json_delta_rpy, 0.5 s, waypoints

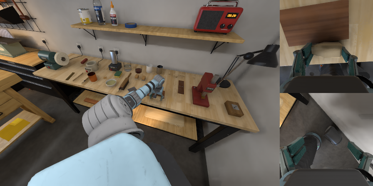R 521 -387 1126, 0 0 -100, 0 -100 0, 120. L 428 488 942, 13 11 -99, 66 -75 0, 82. Camera 57 72 1570, 31 62 -72, 89 -45 0

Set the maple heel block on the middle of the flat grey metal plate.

{"right": {"position": {"x": -0.3, "y": 0.0, "z": 0.2}}, "left": {"position": {"x": -3.5, "y": 6.3, "z": 28.0}, "rotation": {"roll": 0.3, "pitch": -0.7, "yaw": -0.3}, "grip": 0.59}}
